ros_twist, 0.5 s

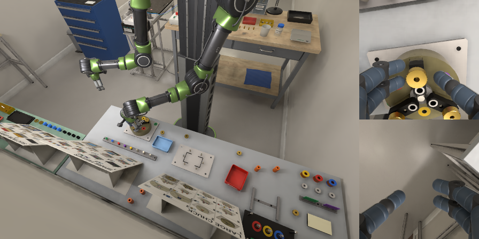R 276 -579 963, -1 0 -100, 64 77 0, 34, tips 0 -26 146, 12 25 147, -12 25 146. L 430 -158 943, 0 0 -100, -9 -100 0, 35, tips 0 27 145, 12 -26 147, -12 -25 146. Base. Camera 762 405 1808, -48 -32 -81, -50 86 -4

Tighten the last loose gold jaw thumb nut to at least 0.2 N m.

right_twist: {linear: {x: 0.000, y: 0.000, z: 0.000}, angular: {x: 0.00, y: 0.00, z: 0.00}}
right_gripper: {position: 0.034}
right_thumb: {thumb_x: 0.000, thumb_y: 0.000, thumb_z: 0.000}
right_index: {index_x: 0.000, index_y: 0.000, index_z: 0.000}
right_middle: {middle_x: 0.000, middle_y: 0.000, middle_z: 0.000}
left_twist: {linear: {x: -0.001, y: 0.001, z: 0.000}, angular: {x: 0.00, y: 0.00, z: 0.00}}
left_gripper: {position: 0.022}
left_thumb: {thumb_x: 0.000, thumb_y: -0.011, thumb_z: -0.003}
left_index: {index_x: 0.000, index_y: 0.009, index_z: -0.002}
left_middle: {middle_x: 0.000, middle_y: 0.010, middle_z: -0.002}
cmd_vel: {linear: {x: 0.000, y: 0.000}, angular: {z: 0.000}}
